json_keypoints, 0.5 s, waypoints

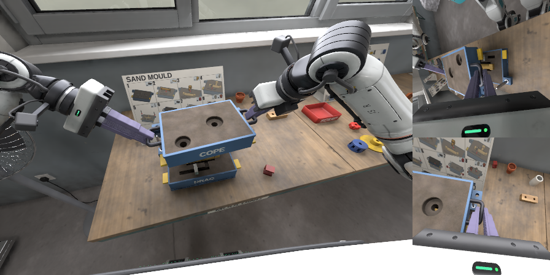R 487 -193 223, 52 10 -85, 20 -98 1, 12. L 426 132 219, -5 -71 -70, -12 70 -70, 12. Base. Head -6 48. Camera 151 -8 513, 66 -7 -75, -10 -99 0
{"right": {"points": [424.4, -204.8, 324.8, 484.1, -177.2, 223.3, 490.4, -208.3, 223.4]}, "left": {"points": [432.1, 216.9, 303.0, 423.9, 142.9, 207.5, 427.8, 120.6, 229.8]}, "base": [0.0, 0.0, 0.000], "head": [-0.104, 0.846]}

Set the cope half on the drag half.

{"right": {"points": [405.2, -182.5, 312.7, 467.8, -164.8, 211.3, 470.3, -184.7, 211.4]}, "left": {"points": [442.9, 242.6, 288.3, 431.8, 164.2, 197.6, 433.3, 150.2, 211.7]}, "base": [0.0, -0.1, -0.001]}
